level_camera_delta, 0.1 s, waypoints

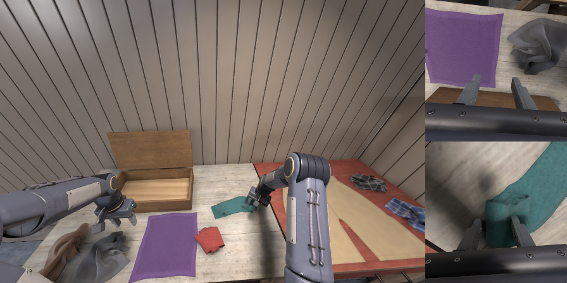R 239 773 479, -14 99 9, -85 -17 50, 48. L -338 574 282, 1 100 0, -100 1 -7, 51. Base. Camera 796, 0 56 83, 100 0 0

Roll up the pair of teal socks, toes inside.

R499502501 L500500500500499500500 B500500500
